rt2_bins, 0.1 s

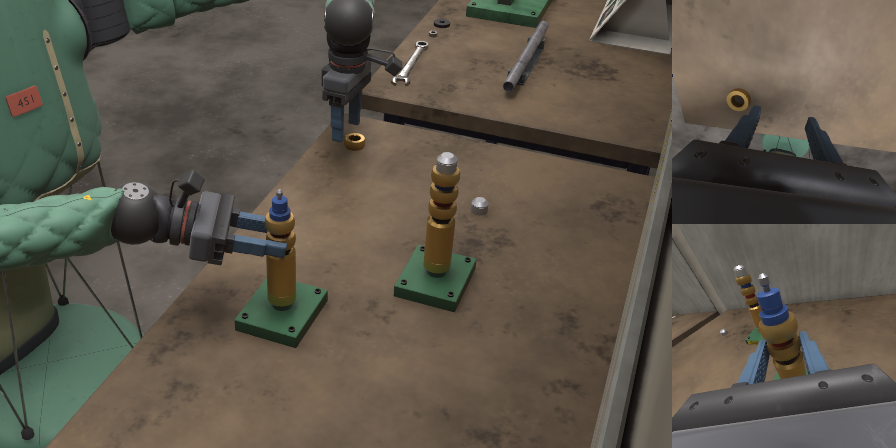R 809 -192 143, 87 47 -18, 48 -88 0, 42. L 678 238 89, 0 0 -100, 8 -100 0, 63. Camera 1405 -1092 914, -40 72 -57, 87 50 2

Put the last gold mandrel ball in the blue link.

0 128 128 128 128 128 128 180 123 144 120 128 128 128 110
